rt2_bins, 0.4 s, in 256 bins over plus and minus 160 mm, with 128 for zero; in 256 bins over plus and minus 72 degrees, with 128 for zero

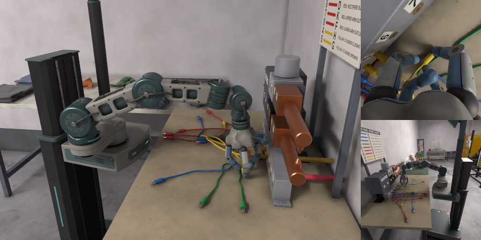R 605 14 24, 10 10 -99, -94 -31 -12, 17, tips 0 -18 158, 49 0 158, 0 18 158, 23 0 98. Base. Camera 758 -962 601, -35 86 -38, 93 36 -2

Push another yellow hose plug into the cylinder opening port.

0 128 128 127 128 128 128 236 128 131 129 128 128 128 128 126 128 128 128 128 128 128 128
